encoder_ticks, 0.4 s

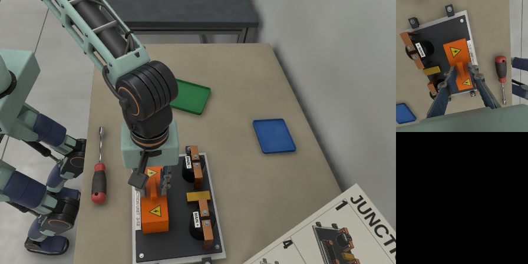R joints 16 37 -25 79 16 67 39, 511 -303 94, 0 0 -100, -99 -14 0, 30. Torso joints 297. Camera 555 -621 674, 7 63 -77, 100 0 9
2234,2471,1766,2949,2232,2810,2490,30,297

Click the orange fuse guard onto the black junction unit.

2239,2447,1761,2897,2223,2887,2498,50,297
